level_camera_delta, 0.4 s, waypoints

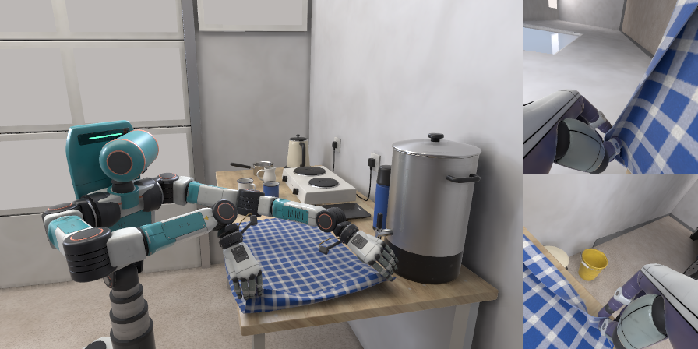R -27 539 759, 15 99 8, 44 0 -90, 0, tips 16 44 121, 23 54 121, 2 48 123, -12 47 119, -28 50 106. L 347 539 830, 70 70 -11, -14 28 95, 0, tips 19 -51 119, 21 -63 123, 4 -45 121, -13 -50 120, -28 -53 107. Camera 1478, -1 28 96, 100 2 0

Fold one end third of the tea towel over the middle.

R482451511504497503501t505532480i496481491m503490495l500500500 L484452528502500504501t502475483i499518494m501507496r500500500l500500500
